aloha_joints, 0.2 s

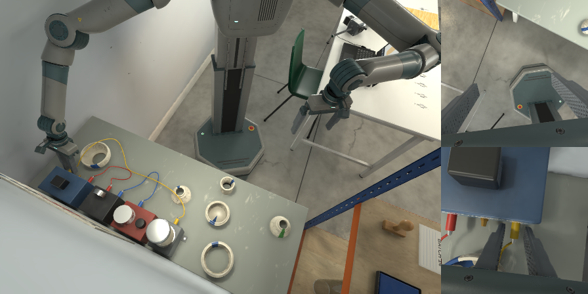R joints 19 75 -65 55 104 -25 5, 393 -843 54, 27 -18 -95, -55 -83 0, 33. L joints 74 41 -82 123 -101 95 -100, 494 168 337, 0 0 -100, 0 -100 0, 128. Torso joints 930. Base. Camera 913 -267 1034, -48 11 -87, 15 99 4
[1.296, 0.718, -1.426, 2.144, -1.766, 1.649, -1.738, 1.00, 0.323, 1.308, -1.143, 0.967, 1.817, -0.435, 0.084, 0.26, 0.930, 0.000, 0.000, 0.000]

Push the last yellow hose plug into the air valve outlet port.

[1.296, 0.716, -1.426, 2.143, -1.766, 1.650, -1.738, 1.00, 0.324, 1.304, -1.138, 0.958, 1.822, -0.441, 0.074, 0.32, 0.930, 0.000, 0.000, 0.000]
